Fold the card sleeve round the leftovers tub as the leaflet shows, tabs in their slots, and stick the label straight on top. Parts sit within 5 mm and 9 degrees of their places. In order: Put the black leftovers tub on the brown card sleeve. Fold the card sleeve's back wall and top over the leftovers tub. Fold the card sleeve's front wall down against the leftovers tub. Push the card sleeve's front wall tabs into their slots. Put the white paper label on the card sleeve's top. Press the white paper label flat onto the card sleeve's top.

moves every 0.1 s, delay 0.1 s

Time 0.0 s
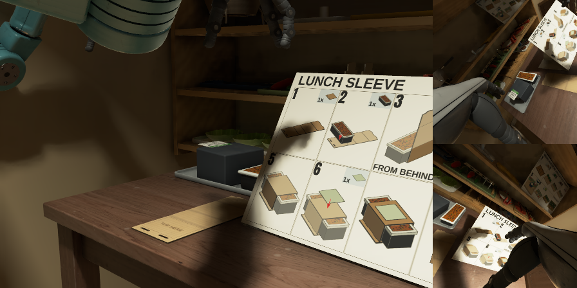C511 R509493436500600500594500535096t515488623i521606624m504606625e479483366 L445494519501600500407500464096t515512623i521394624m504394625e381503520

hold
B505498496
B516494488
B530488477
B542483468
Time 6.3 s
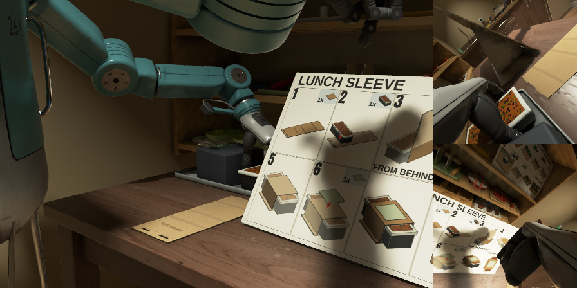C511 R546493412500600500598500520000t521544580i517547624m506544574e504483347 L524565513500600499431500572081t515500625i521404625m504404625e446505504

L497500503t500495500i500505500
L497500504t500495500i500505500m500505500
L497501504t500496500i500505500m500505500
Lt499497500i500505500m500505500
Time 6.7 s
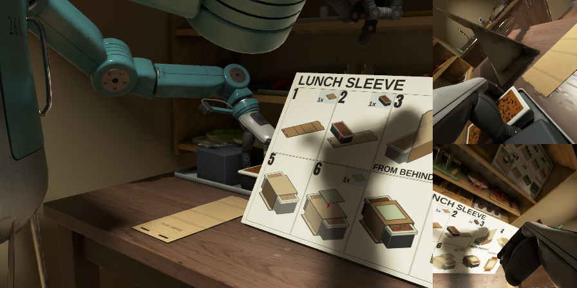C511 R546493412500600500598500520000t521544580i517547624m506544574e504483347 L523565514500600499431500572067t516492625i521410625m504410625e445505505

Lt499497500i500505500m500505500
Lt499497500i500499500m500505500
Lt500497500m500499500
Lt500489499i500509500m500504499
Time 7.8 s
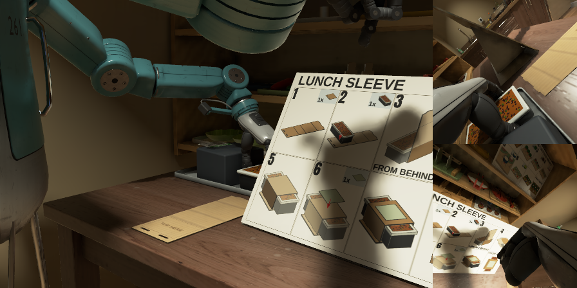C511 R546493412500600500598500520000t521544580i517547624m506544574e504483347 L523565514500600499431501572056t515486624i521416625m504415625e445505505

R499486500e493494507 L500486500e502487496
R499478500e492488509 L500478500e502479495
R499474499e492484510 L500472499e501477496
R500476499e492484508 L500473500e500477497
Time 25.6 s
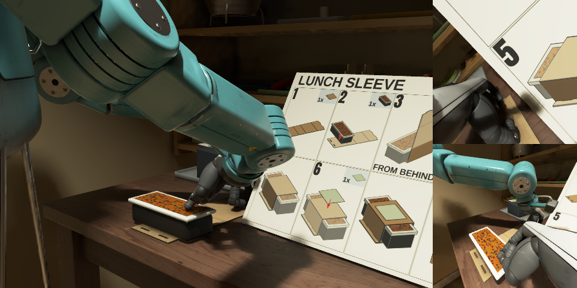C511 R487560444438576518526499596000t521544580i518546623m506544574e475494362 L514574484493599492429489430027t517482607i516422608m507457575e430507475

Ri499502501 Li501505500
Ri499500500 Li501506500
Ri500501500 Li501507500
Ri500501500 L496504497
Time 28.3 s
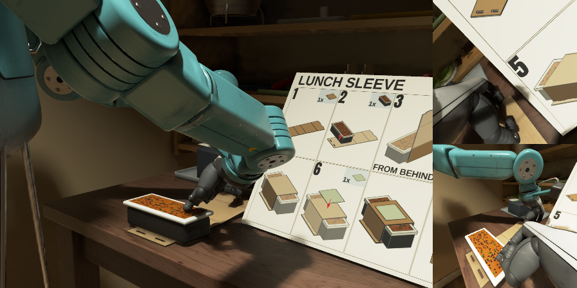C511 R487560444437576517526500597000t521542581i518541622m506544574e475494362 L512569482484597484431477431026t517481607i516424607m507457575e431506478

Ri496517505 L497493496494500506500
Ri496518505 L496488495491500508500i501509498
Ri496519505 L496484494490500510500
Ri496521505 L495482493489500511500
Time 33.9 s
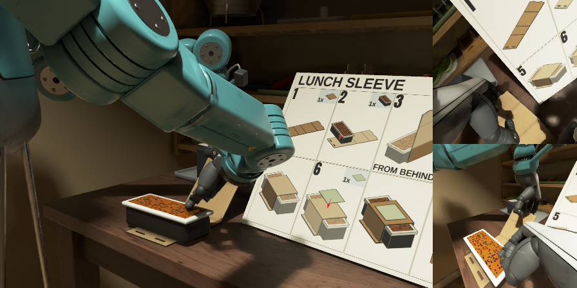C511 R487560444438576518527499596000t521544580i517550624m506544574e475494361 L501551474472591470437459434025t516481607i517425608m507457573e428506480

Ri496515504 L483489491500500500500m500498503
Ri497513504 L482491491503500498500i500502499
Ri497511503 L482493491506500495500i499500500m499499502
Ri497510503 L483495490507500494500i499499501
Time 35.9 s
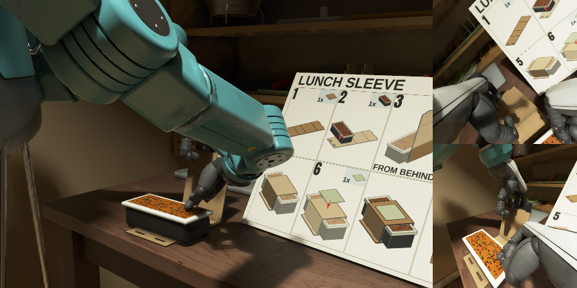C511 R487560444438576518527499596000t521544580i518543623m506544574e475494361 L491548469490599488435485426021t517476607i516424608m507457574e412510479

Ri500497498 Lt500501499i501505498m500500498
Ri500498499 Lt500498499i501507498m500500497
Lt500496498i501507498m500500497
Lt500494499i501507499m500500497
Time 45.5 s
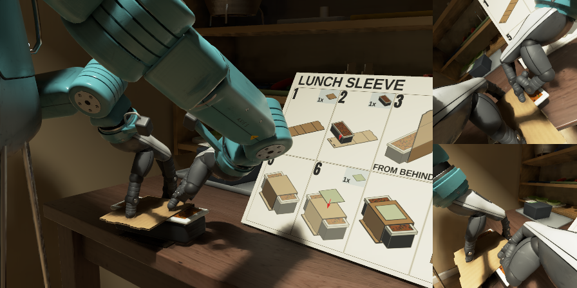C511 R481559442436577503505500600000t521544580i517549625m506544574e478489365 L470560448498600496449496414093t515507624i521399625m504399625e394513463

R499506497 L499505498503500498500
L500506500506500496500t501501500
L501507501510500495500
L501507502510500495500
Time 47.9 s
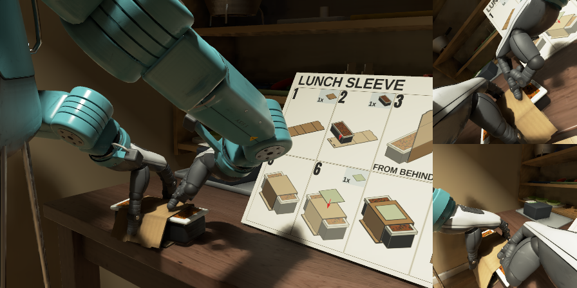C511 R481559442436576504505500600000t521544580i517547624m506544574e478489365 L470564449509599514450516415092t515510624i521404625m504404625e393513461

Lt500487503i500506501m500502500
Ri499501500 Li500508501m500504500
Lt500489502i500509501m500505500
Li500510501m500506500
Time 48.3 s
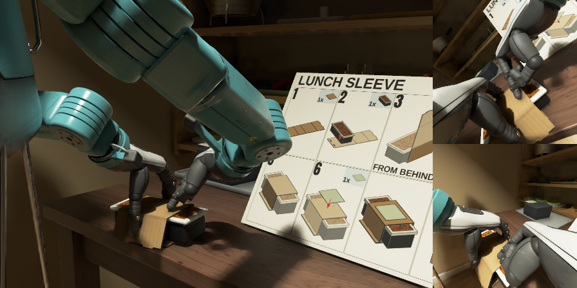C511 R481559442436576504505500600000t521544580i517547624m506544574e478489365 L470564449509599514450517415087t516505625i521404625m504403625e393513461

Ri499503501 Lt499489501
Lt499488501i499511501m500506500
Lt499486501i499511501m500506500
R500502499 Lt499485502i499513501m500507500
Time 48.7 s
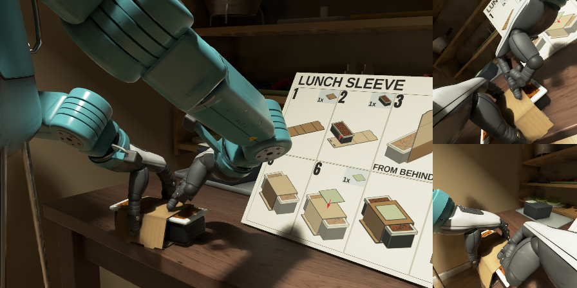C511 R481559442436576504505500600000t521544580i517547624m506544574e478489365 L470564449509599515450517415084t515504625i521405625m504404625e393513461

R502495501i499503501 Lt500484502
R504491504500503500500i499504501 L500500500t500483502i500514501m500508500
R506493510500507500500i500502500 Lt500483501i500514501m500507500
R508498514500510500500i500499500e502497502 Lt500482501m500507500
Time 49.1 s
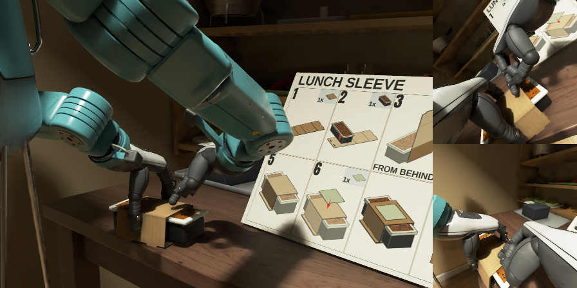C511 R482557443436577505508500600000t521544580i517549625m506544574e479489364 L470564449509599514450517415080t515502625i521407626m504407625e393513461

R510500516500511500500e502496505 Lt500480501i500515500m500507500
R509502513500510500500e498498507 Lt500479501m500508500
R505508509e492499514 Lt500478501i499516500
R502511505e490499519 L500500500499500500500t500476501
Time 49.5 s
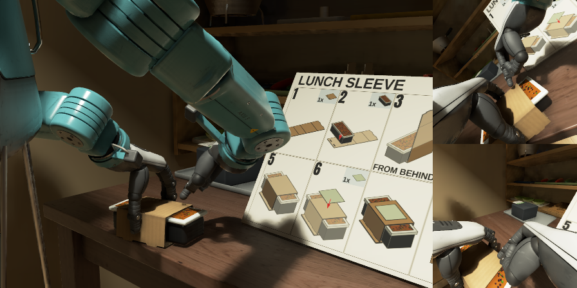C511 R486557449437577514522500597000t521544580i517548625m506544574e479488366 L470564449509599514450517415079t515502625i521408626m504407625e393513461

Re494499512 L501499501496500502500t501475500i499517500
R500504499i500501500 L501498502494500504500t501474500i500518500m500509499
Ri499503501 L502498503493500504500t501473500i500519500e503499507
R500505498 L501498502494500503500t500479499i500519499m500511499
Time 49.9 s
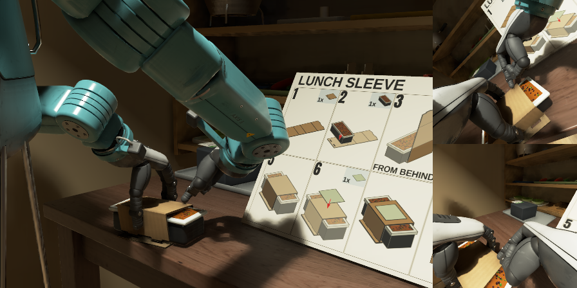C511 R486559451437576515523500597000t521544580i518546624m506544574e477487371 L470563449505600508449510414072t515495626i521409626m504408625e393513462

Ri499503501 Lt500485500i500515500m500507500
R499505497 L501500500499500501500t500492500i500511500m500505500
Lt499497500i500507500m500503500
L500501500t499499500i500505500m500502500
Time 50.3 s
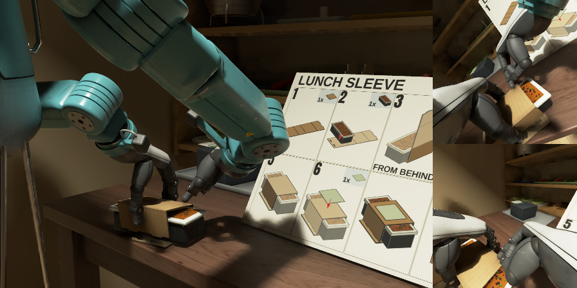C511 R486559451437576515523500597000t521544580i518546624m506544574e476487372 L471563449503600505449506414072t515496625i521410626m504409625e394513463

Lt499500500i500503500m500501500
Lt500501500i500502500
Ri499504502 Lm501500500
Lt500499500i500502500
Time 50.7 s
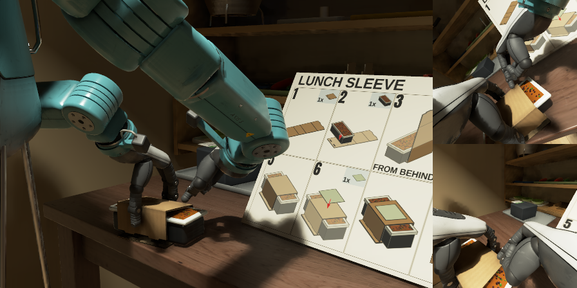C511 R486559451437576515523500597000t521544580i518545624m506544574e476487372 L471563449503600505449505414078t515501625i521409625m504408625e394513463

Lt500499500i500501500
Ri499505502
Lm499500500
Ri499506502
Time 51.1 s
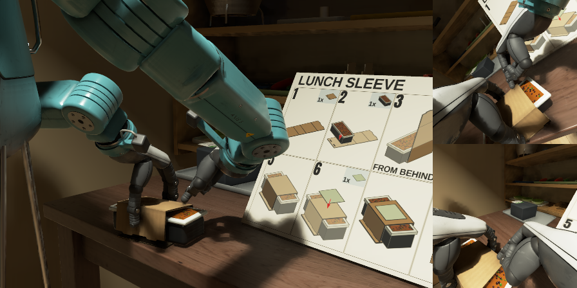C511 R486559451437576515523500597000t521544580i518545624m506544574e476487372 L470563449503600504449505414080t515503624i521408625m505408625e394513463

Lt500498500
hold
Ri499507502 L500501500502500499500
Ri499508502 L500502499503500498500i500501500
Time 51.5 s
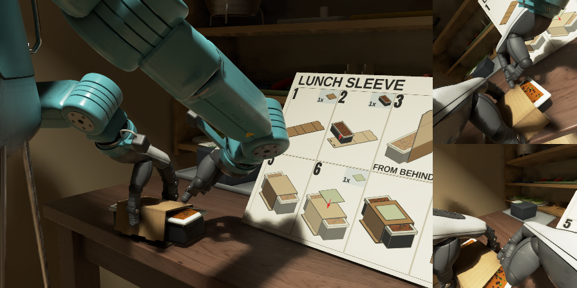C511 R486559450437576515523500597000t521544580i518546624m506544574e476487372 L470563449503600505449506414081t515504624i521408625m504407625e394513463

Ri498508502 L500503499503500498500
L500503499503500498500
R499504498 L500503499t500498501
L500502500501500499500
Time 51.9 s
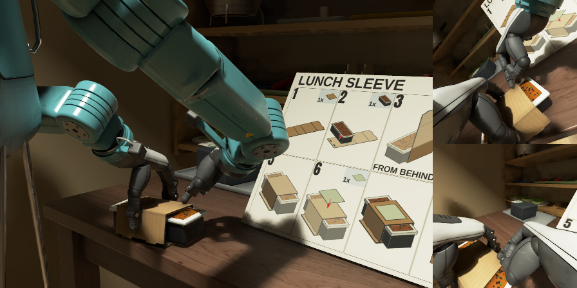C511 R486559450437576515523500597000t521544580i518545624m506544574e476487372 L470564449506599510450511414082t515504624i521407625m504407625e394513462

Ri498509502
L500501500t501495501i500503501
Lt501490501i500506501m500503500
Ri498510503 Lt501485502i499509501m500505500
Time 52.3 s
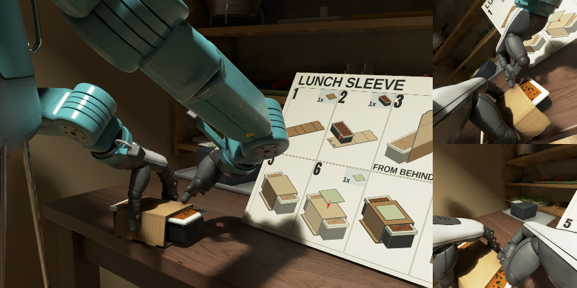C511 R486559450437576515523500597000t521544580i518546624m506544574e476487371 L470564449507599510450512415082t515504624i521407625m504407625e394513462

R500503498 L500500501500500501500t501481502i499513501m501507500
R500503499 L501499502499500501500t501484501i499512500
R501503500i498510503 L502499502498500501500
L502499502498500501500t500492500i500510500
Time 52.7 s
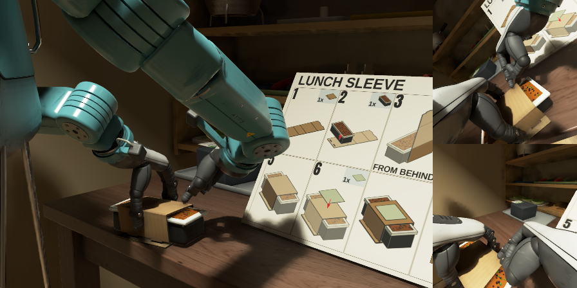C511 R486558450437576515523500597000t521544580i517547624m506544574e477487371 L471564449506599509449511414073t516497625i521409626m504408625e394513463

R500504500 L502499502t500496500i500507500m500503499
L501500501499500501500t500498500i500504500m500501499
Ri498509502 Lt500500501i500503500
Lt500501500i500502500m500500501
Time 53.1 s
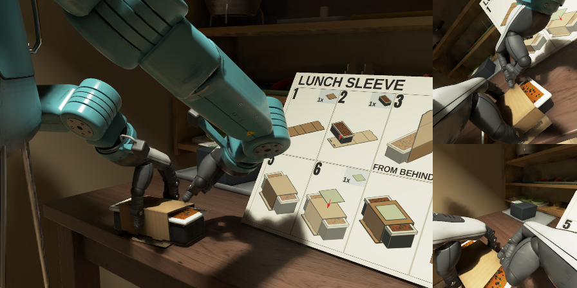C511 R486558451437576515523500597000t521544580i517548625m506544574e476486373 L471564450505600508449509414074t515498625i521409625m504409625e394513463

Lt500501500i500502501
Lt500498500i500503501
Ri498510502 Lt500494501i500506501m500503500
Lt500491501i500508500m500504499
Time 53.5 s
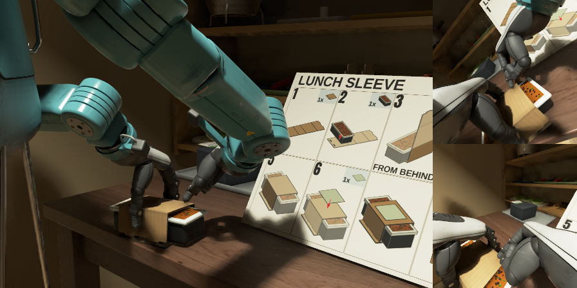C511 R486558451437576515523500597000t521544580i517548625m506544574e476486373 L471564450505600508449509414079t515502625i521408626m504407626e394513463

Lt501479501i500515500m500508499
Lt501466498i499523498m500512498
Lt501466497i499524498m500513499
Lt501474498i499522499
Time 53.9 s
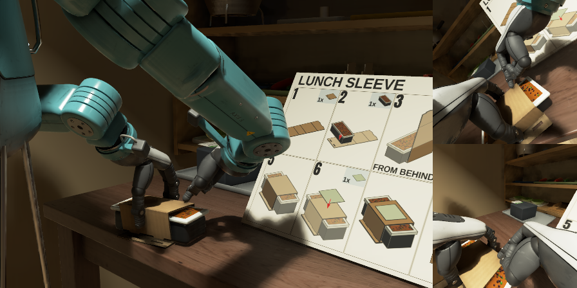C511 R486558451437576515523500597000t521544580i517548625m506544574e476486373 L471564450505600508449509414070t515494625i521410626m504409625e394513463

R499504498i498510502 Lt500484500i500516500m500508500
Lt500491500i500512500m500506500
Lt500495500i500509500m500504500
Lt500498500i500507500m500503500
Lt500499500i500505500
R499501498 Lt500501500i500504500m500502500
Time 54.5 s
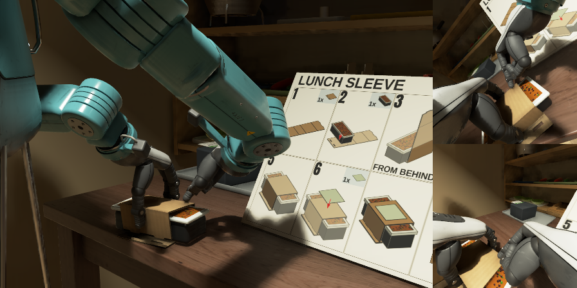C511 R486558451437576515523500597000t521544580i517549625m506544574e476486373 L471564450505600508449509414072t515496625i521410625m504409625e394513463

R498495496 L499501498501500499500t500501500i500504500
R495493492500497500500 Li500503500m501501500
R492495487500493500500i500499500 Lt500498500i500505500m501503500
R490499485500490500500i501496499 L499501500501500500500t500494501i500506501
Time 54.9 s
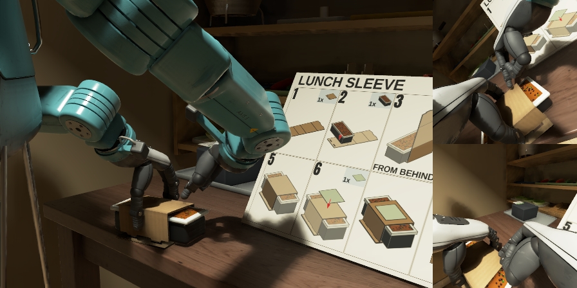C511 R485557448437577512520500598000t521544580i516553626m506544574e479488367 L471564450506599509450510414076t515500625i521410625m504409625e394513463

R490500484500490500500i501495499 Lt500492501
R493502487500492500500 Lt500493501
R496507492500495500500 L500501499t500493501i499506500m500503500
R498507497 Lt500488501i499510500m500505500
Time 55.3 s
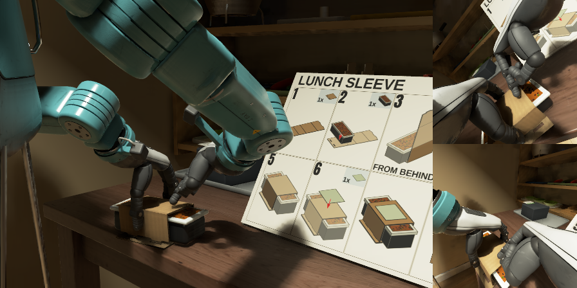C511 R482557442436577504507500600000t521544580i517547624m506544574e480488363 L471564450506599510450511414074t515499625i521410626m505410626e394513463

Lt500486501i499511500m500506500
Lt500486500i500511500
Lt500488500
Ri499503501 Lt500490500i500510500
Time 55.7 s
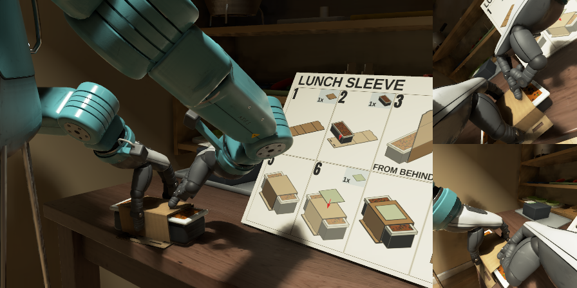C511 R481558442436577504506500600000t521544580i518546624m506544574e479488365 L471564450506599510450512414071t515497625i521411626m505410626e394513462

Lt500495500i500505500m500502500
R499502499 Lt500500501i500499500m500499500
Ri499503501 L499501499t500501500
Ri499503501 L499501499500500500500i500499500m500499500
R499502499 Lt500499500
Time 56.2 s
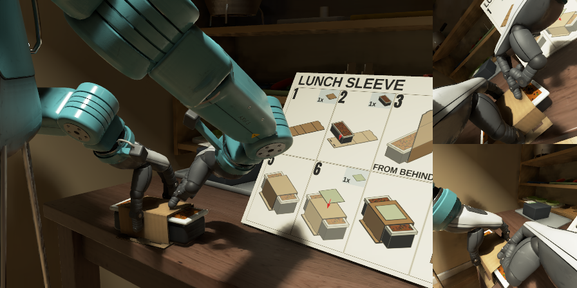C511 R481558442436577504506500600000t521544580i517547624m506544574e479488364 L471564449506599510450512414076t515499625i521409625m505408626e394513462

Ri499503501
R499503499
Ri499503501
Li499502500m500501500
hold
Ri499504501 Lt500499501i499502501
L499500499i500502501m500502500
Lm500501500
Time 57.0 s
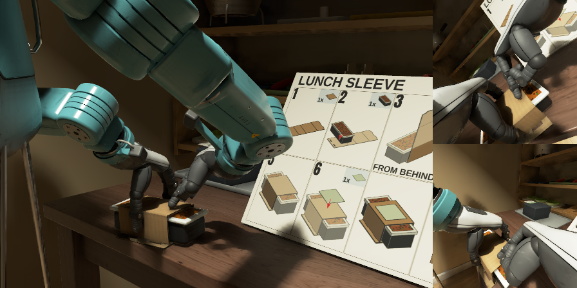C511 R481558442436577504506500600000t521544580i517547624m506544574e479489364 L471564449506599510450512414076t515499625i520408625m505408626e394513462

Lt500500501i500501500m500499500
R498502498i499505502
Ri499506502 Li500501500
R499503498 Lt501499500m499502500
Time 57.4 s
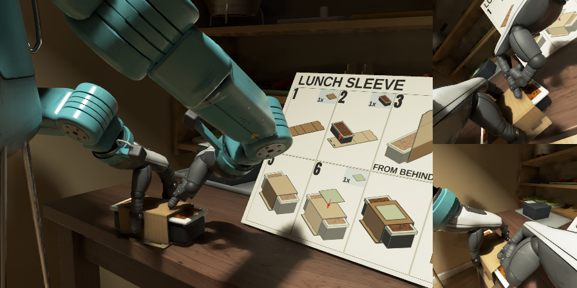C511 R481558442436577504506500600000t521544580i517547624m506544574e479489364 L470564449506599510450512414080t515502626i521407626m505407626e394513462

Ri499504501 L500501500t501489501i500507501m499505500
Lt501479501i500515501m500509499
R499504499i499503501 Lt501476500i500517500m500510499
R499504498i499502501 Lt500483500i500515500
Lt500489500i500511500m500507499
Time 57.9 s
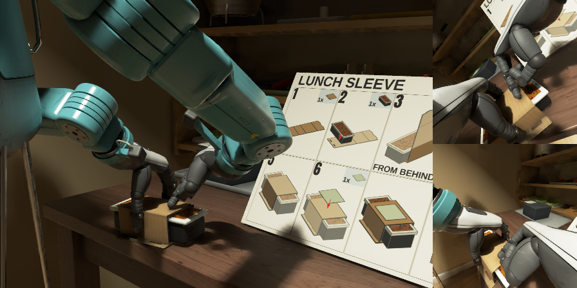C511 R481558442436577504506500600000t521544580i517549625m506544574e479489364 L470564449506599510450512414073t515496626i521408626m504408625e394513462

Lt500495501i500507501m500505500
Lt499499500i500504500m500503500
Ri499502501 Lt499501500i500502500m500502500
Lt500502500i500501500m500501500
Lt500501500i500501500
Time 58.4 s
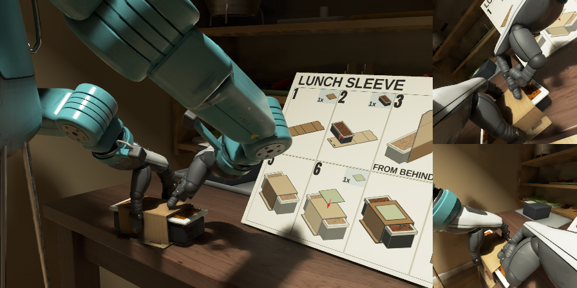C511 R481558441436577504506500600000t521544580i517548625m506544574e479489363 L470564449506599510450512414076t515499626i521408626m504408625e394513462

L499500499t500499500i500501500m500501500
Lt500499500i500499500m500499500
Lt500500501m500498500
Li500499500
Lt500501500
Ri499504501 Li500500501
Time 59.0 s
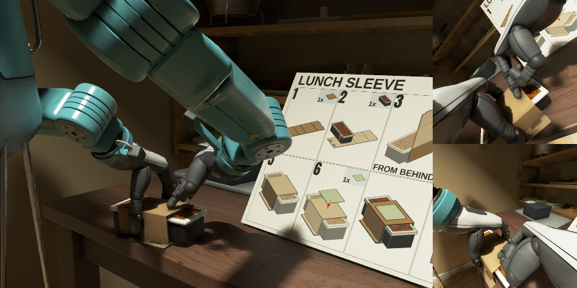C511 R481558441436577504506500600000t521544580i517547624m506544574e479489363 L470564449506599510450512414080t515501626i521406625m504405625e394513462

hold
hold
R499504499 Li500501500
Ri499505502
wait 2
R499504498i499504501
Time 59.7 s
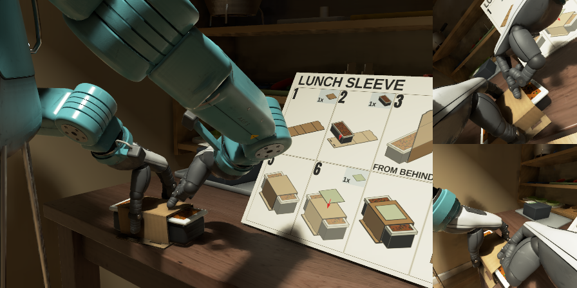C511 R481558442436577504506500600000t521544580i517547624m506544574e479489364 L470564449506599510450512414080t515501626i521406626m504405625e394513462

Ri499505502 L501500501i500501500
R500503499i499506502 L502500502
R500502499
Ri499504501
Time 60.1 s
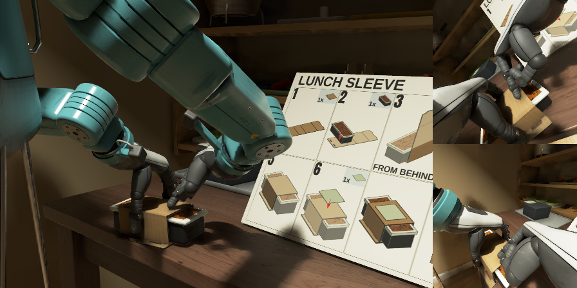C511 R481558441436577504506500600000t521544580i517549625m506544574e479489363 L471564449506599510450512414080t515501626i521407626m504405625e394513462

R499502500i499503501 Lt500499501
Ri499502501 Li500499500
R499502500
hold
Ri499503501
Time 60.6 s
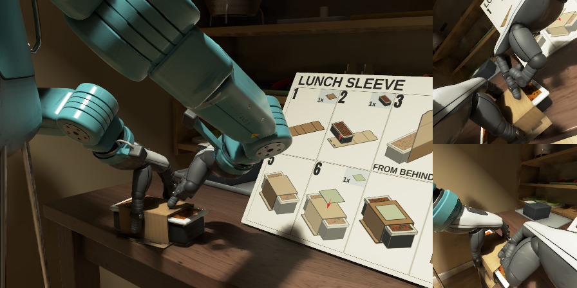C511 R481558442436577504506500600000t521544580i517550625m506544574e479489363 L471564449506599510450512414081t515502626i521406626m504405625e394513462

Lt500498501
L500501501
Ri500501500 Li500501500
R500501500i500499500 L501501502t501497501
